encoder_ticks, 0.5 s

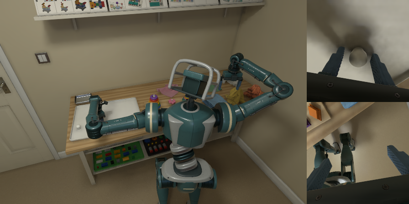R joints 0 122 39 114 -44 106 -137, 285 -304 289, 0 0 -100, 0 -100 0, 110. L joints 84 115 -86 102 -88 88 -58, 228 603 25, 0 0 -100, -71 -70 0, 52. Torso joints 254. Base. Camera -729 186 909, 81 2 -59, 1 -100 -1
2045,3432,2494,3348,1552,3251,486,110,3004,3353,1072,3211,1050,3052,1388,52,254,0,0,2048

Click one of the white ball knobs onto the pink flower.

2044,3432,2494,3348,1552,3251,486,110,3003,3352,1069,3210,1049,3048,1388,10,254,0,0,2048
